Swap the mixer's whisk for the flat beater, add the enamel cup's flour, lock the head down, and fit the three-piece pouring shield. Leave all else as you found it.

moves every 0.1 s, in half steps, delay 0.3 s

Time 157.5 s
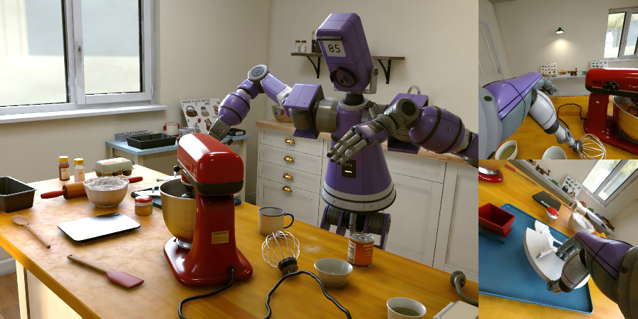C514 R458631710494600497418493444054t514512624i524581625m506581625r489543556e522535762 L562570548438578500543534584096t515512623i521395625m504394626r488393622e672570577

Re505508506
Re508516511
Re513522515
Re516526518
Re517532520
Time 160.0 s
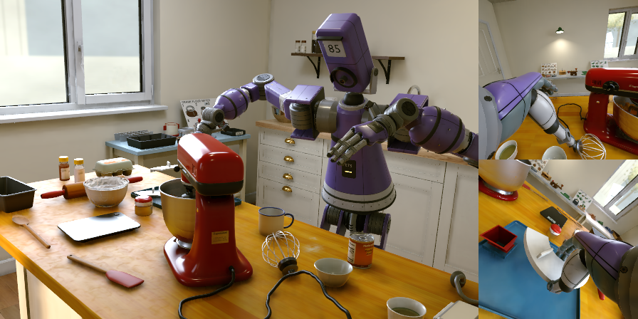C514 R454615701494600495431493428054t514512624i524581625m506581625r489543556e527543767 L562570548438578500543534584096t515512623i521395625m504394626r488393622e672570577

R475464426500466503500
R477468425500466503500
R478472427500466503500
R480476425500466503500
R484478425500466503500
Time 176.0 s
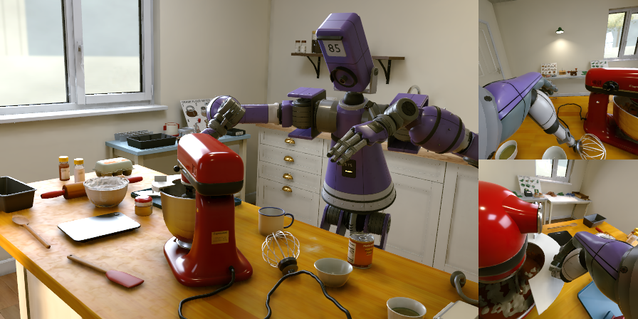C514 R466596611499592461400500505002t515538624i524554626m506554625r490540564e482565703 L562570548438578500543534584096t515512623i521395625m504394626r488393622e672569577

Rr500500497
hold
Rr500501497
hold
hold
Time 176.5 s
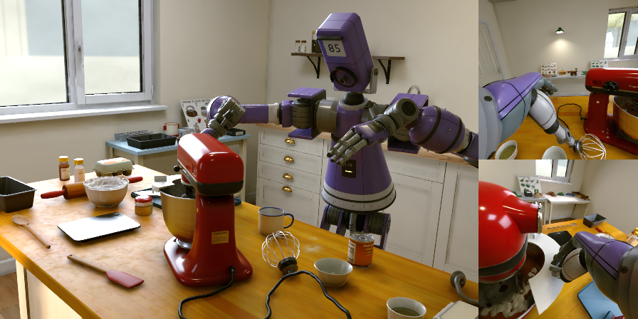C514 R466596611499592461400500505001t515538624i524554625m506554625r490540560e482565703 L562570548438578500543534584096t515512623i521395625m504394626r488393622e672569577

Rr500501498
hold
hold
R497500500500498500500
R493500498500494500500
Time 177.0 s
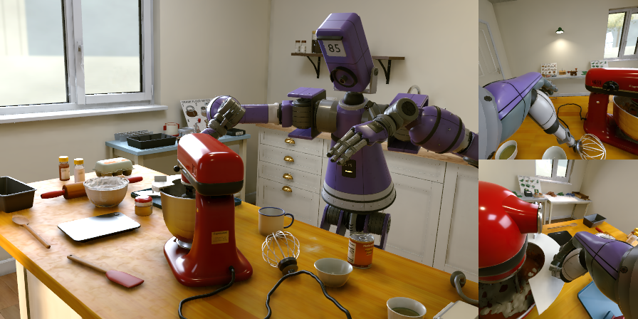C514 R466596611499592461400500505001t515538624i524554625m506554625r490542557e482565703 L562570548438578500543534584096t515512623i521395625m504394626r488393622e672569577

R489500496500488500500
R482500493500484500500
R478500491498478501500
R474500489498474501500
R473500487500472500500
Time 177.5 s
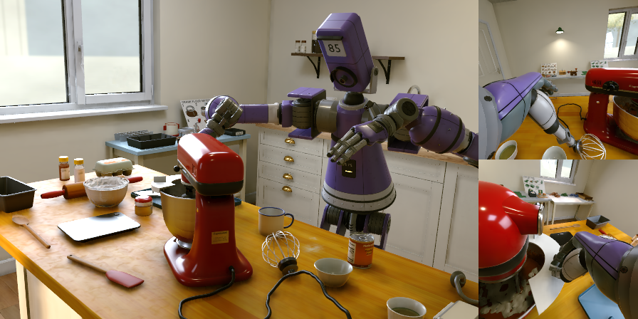C514 R464596610501592461400500498001t515538624i524554625m506554625r490542556e482565703 L562570548438578500543534584096t515512623i521395625m504394626r488393622e672569577

R474500485500470500500
R475500483500470500500
R477500482498472501500
R479500481498472501500
R479500481500472500500
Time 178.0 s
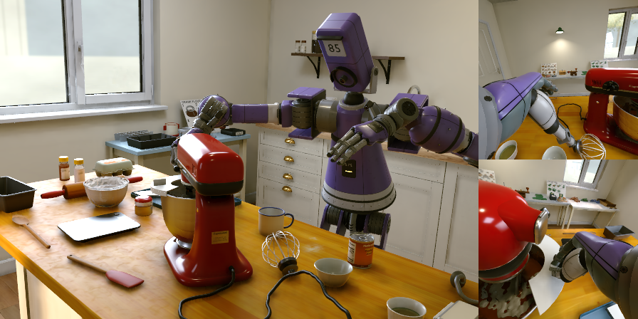C514 R458596607510592463403500474001t515538624i524554625m506554625r490542556e482565706 L562570548438578500543534584096t515512623i521395625m504394626r488393622e672569577

R480500480500472500500
R482500479498470501500
R482500479498470501500
R483500477500470500500e499494476
R486500478500472500500e499496468
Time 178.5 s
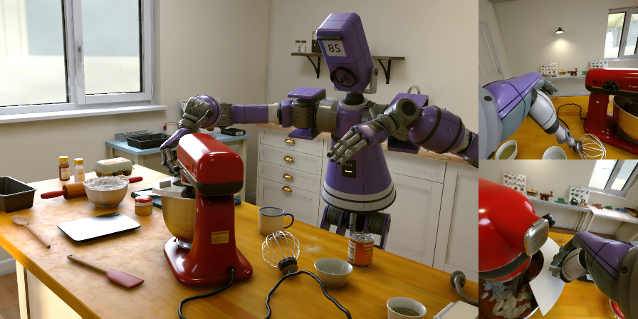C514 R453596602520592467414500450001t515538624i524553625m506555625r490542556e482566704 L562570548438578500543534584096t515512623i521395625m504394626r488393622e672569577

R488500477500472500500e500502463
R491500477500470500500e501504462
R494500475500472500500
R494500475500472500500
R494502475500474500500
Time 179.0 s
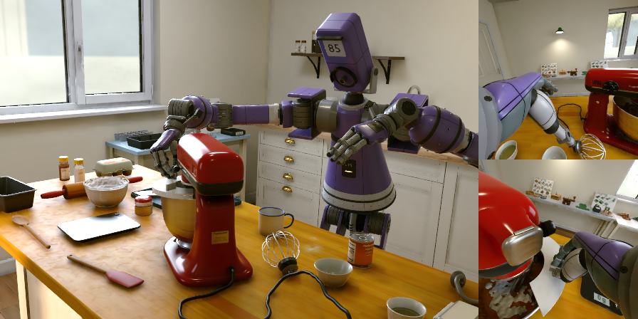C514 R449596597528592473430500428001t514538624i524553625m506554625r490542556e482566696 L562570548438578500543534584096t515512623i521395625m504394626r488393622e672569577

R497502480500478500500
R501502484500482500500
R503502488500488500500t505518494i498494498r500501500
R506502488500492500500
R511502492
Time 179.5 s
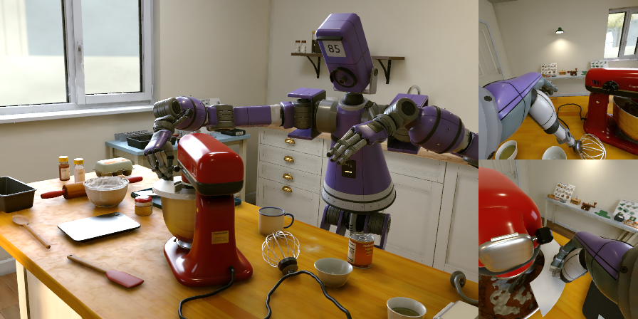C514 R447596592533592480448500414001t514537624i524553625m506554625r490542556e483566684 L562569548438578500543534584096t515512623i521395625m504394626r488393622e672570577

R516502495
R520502497
R523502498
R526504498
R528504497t507517494i498491497m500491496
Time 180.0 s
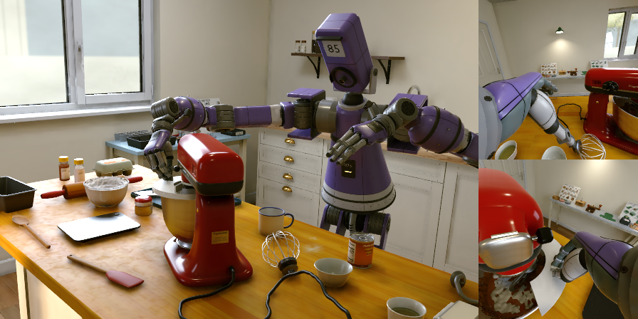C514 R447595592534592481452499412001t513538624i523553625m506554625r490543556e484566682 L561570548438578500543534584096t515512623i521395625m504394626r488393622e672570577

R523506498
R518508497
Rt508515494i498489495
R518510497
R518508497
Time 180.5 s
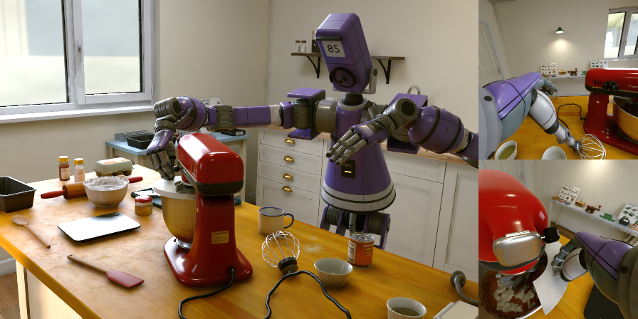C514 R449595592533592481452499412001t513540624i524555626m507556625r490543556e483566685 L561570548438578500543534584096t515512623i521395625m504394626r488393622e672570577

R518504497t503515494i498490496m499492496
hold
hold
hold
Rt507515495m498490496
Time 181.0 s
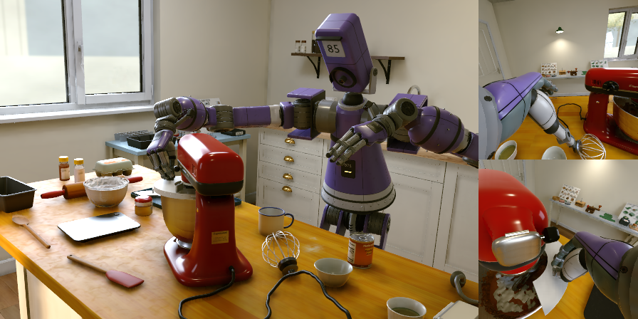C514 R449595592533592481452499412001t513539624i524555625m507555625r490543556e483566685 L561570548438578500543534584096t515512623i521395625m504394626r488393622e672570577

hold
Ri498494498m499490496
hold
hold
hold
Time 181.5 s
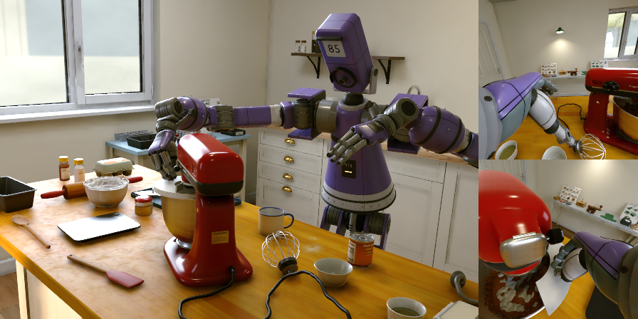C514 R451595592534592481453499412000t511541623i524551624m506556625r490543556e483566685 L562570548438578500543534584096t515512623i521395625m504394626r488393622e672570577

hold
R502504499t508522490i497490496m499485493
R497502500t507521491i498491496m499487494
Rt502507498i499497499m499496499
R500500500t499500500i500501500m499501500
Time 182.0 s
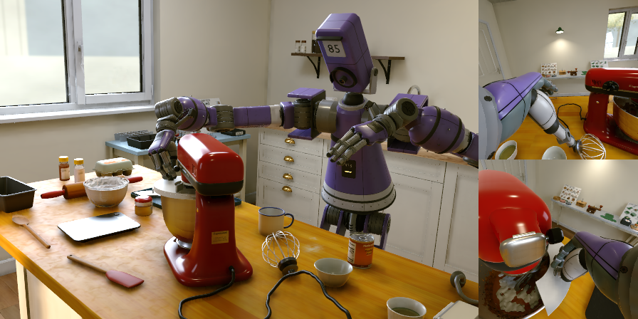C514 R451595592534592481453499412000t512541623i524552625m507556625r490543556e483566685 L562570548438578500543534584096t515512623i521395625m504394626r488393622e672570577

Rt500499500i500502500m499502500
Rt500498500i500503500m500502500
Rt501498500i500503500m500503500
Rt501496500i500505500m500505500
Ri500504500m500505500
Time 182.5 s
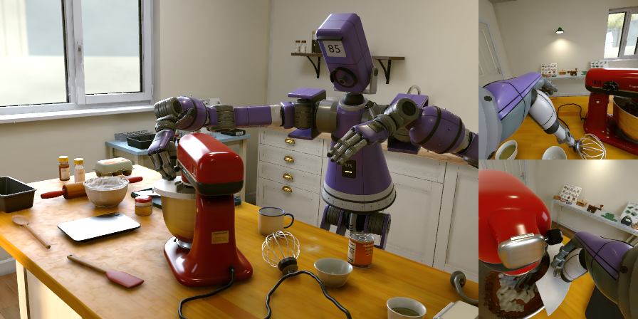C514 R450595592534592482453500412002t511539624i524553625m506558625r490543556e483566684 L562569548438578500543534584096t515512623i521395625m504394626r488393622e672570577

Rt500498500i500502500m500504500
Rm500503500
hold
R496500501
R492500503m500501501
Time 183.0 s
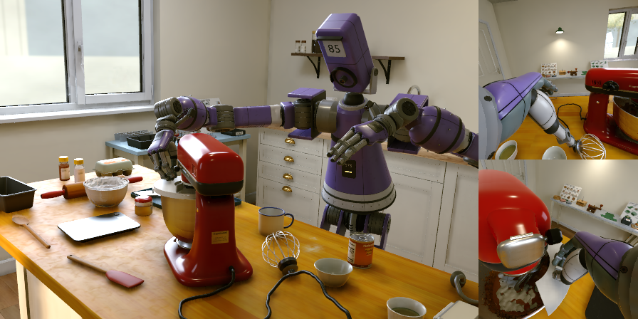C514 R450595592534592482453500412011t512535624i524558625m506563625r490543556e483566684 L562569548438578500543534584096t515512623i521395625m504394626r488393622e672570577

R488502504m500500501
R486502505500498500500m500499501
R490504503m500499500
R496502501m500499500
hold
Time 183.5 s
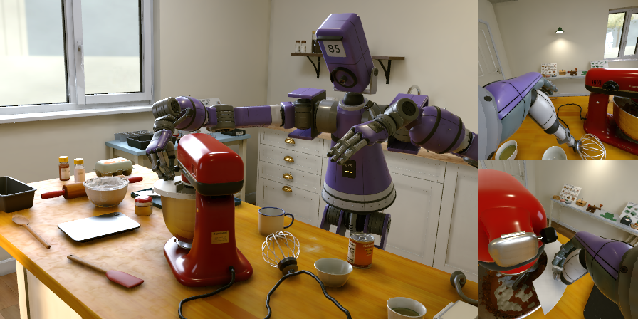C514 R448595593534592482453500412011t512535624i524558625m506564625r490543556e483566683 L562569548437578500543534584096t515512623i521395625m504394626r488393622e672570577

Rt503501500i500499500m500498500r500497510
Rt503504500i500496500m500495500
hold
Ri500496500m500495500
Rt501498500i500501500m500495500
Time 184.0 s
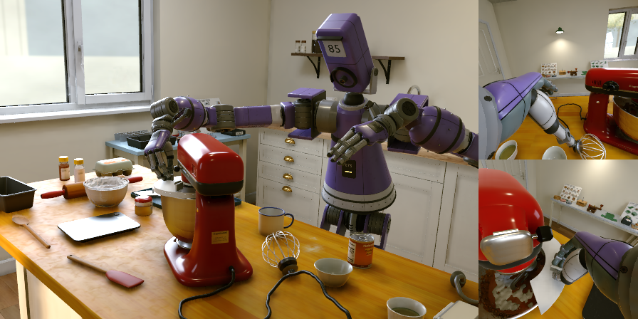C514 R448595593534592482453500411009t513535624i524558625m507562625r490541561e484566682 L562570548438578500543534584096t515512623i521395625m504394626r488393622e672570577

hold
Rt501500500i500499500m499500500
Rt501513496i499493498m499496497r500500499
Rt503524490i497487495m499491494r500500497
Rt504531485i496484493m499486492
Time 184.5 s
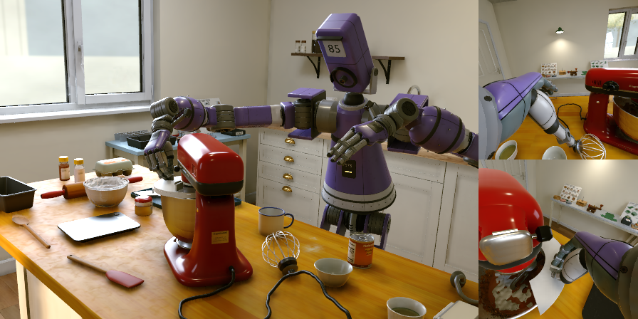C514 R447595593534592482453500412006t515535624i524556625m507555625r490540566e484566682 L562570548438578500543534584096t515512623i521395625m504394626r488393622e672570577

Rt504529486m499487493r500500497
Rt503521491i498488495m500490495r500500497
Rt503519492i498490496m501491496
Rr500500497
Rr500501497
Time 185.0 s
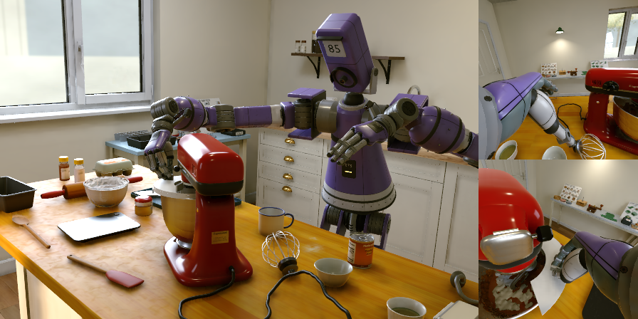C514 R448596593534592482453500411000t514539623i523554625m504554624r490540562e484566682 L562570548438578500543534584096t515512623i521395625m504394626r488393622e672570577

hold
hold
Rr500501498
hold
hold
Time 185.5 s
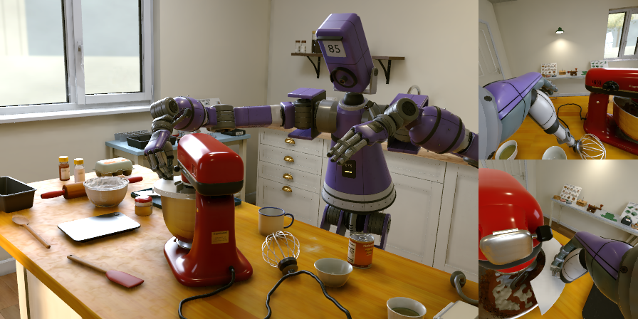C514 R447596593534592482453500412001t515538623i523554625m506555624r490541558e484566682 L562570548438578500543534584096t515512623i521395625m504394626r488393622e672570577

R502496499502500503500r500501499
R502490499504500505500
R502486499505502506500
R503484498505502506500
R506486498505502506500
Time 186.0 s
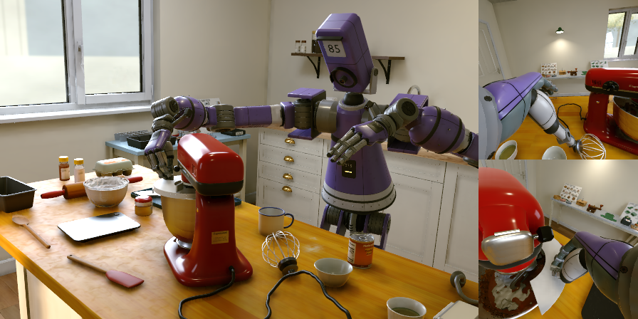C514 R448595593533593483453500411001t515539623i523554625m506554624r490542556e484566682 L562570548438578500543534584096t515512623i521395625m504394626r488393622e672570577

R508492497
R509496498501502502500
R512498496
R512500496500502500500
R512500496500502500500t502522491i498487495m499490495r500501500
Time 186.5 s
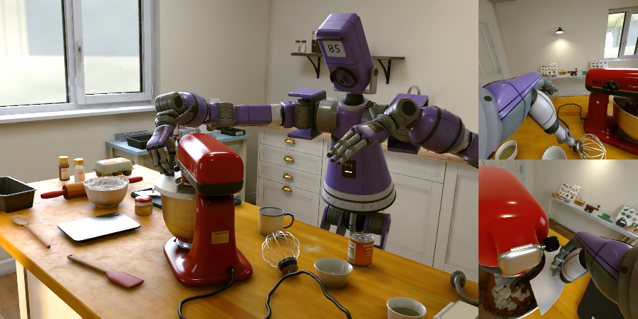C514 R449592592529595485452501412001t515539623i523554625m506554624r490543556e483564683 L562570548438578500543534584096t515512623i521395625m504394626r488393622e672570577

Rt502525488i498485493m499489494
Rt503528487i497484492m499488493
R500504500502500499500
R500508500502500496500i495485493
R500510500
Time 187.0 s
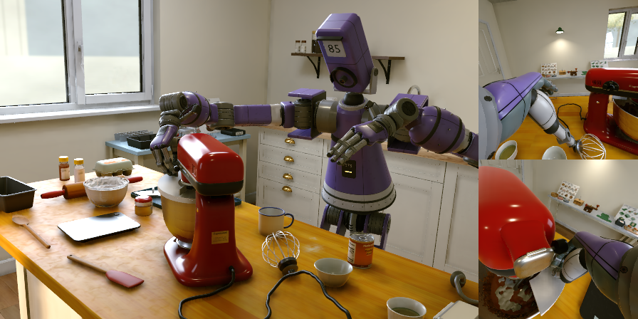C514 R451592592528595485451501413000t515539623i525554625m506554624r490543556e483564684 L562570548438578500543534584096t515512623i521395625m504394626r488393622e672570577

R499512498500500497500
R499512498500500497500
R500510500t503524489i499485494m500488494
R500508500t503521491i499487495m500490495e500496503
R500508500t502519493i499489496m499491496
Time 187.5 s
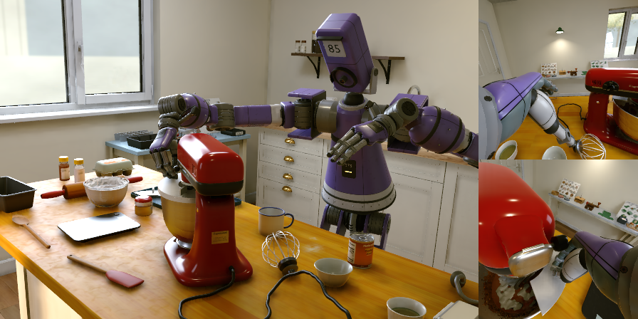C514 R451595592531594486451503413000t514539623i521554625m506555624r490544556e483565683 L562570548438578500543534584096t515512623i521395625m504394626r488393622e672570577

hold
hold
Rt502521491i498489495
Rt503524489i498487494m500489494
Rt503527487i498486493m500488493
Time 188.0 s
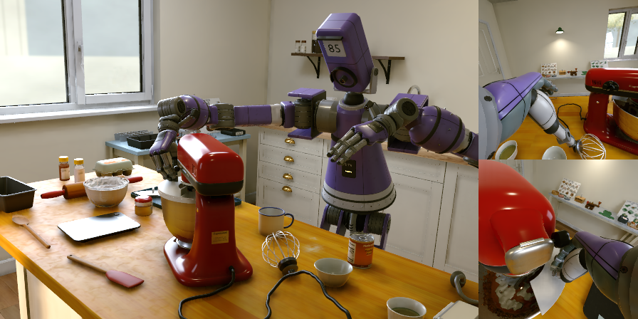C514 R451596592531594486451503413001t514538624i523554625m506555625r490544556e483565683 L562570548437578500543534584096t515512623i521395625m504394626r488393622e672570577

Rt503528486i497485493m499487493
hold
hold
hold
hold
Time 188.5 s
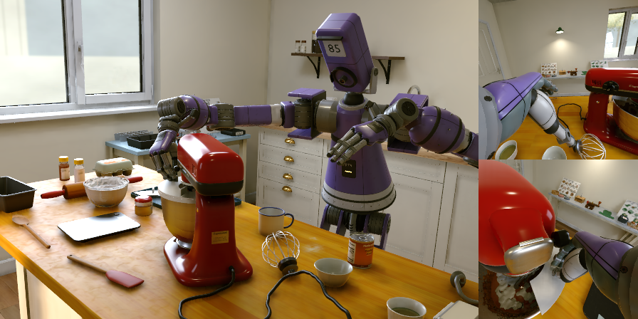C514 R451596592531594486451503413000t514539624i523554625m505554624r490544556e483565683 L562570548438578500543534584096t515512623i521395625m504394626r488393622e672570577

R498506501
R498508501
R498512501
R498514501
hold
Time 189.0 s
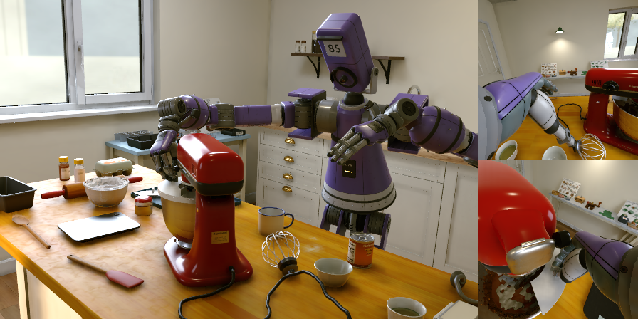C514 R451596591531594486451503413000t513539623i521554625m503554624r490544556e483565683 L562569548437578500543534584096t515512623i521395625m504394626r488393622e672570577

hold
hold
hold
hold
hold
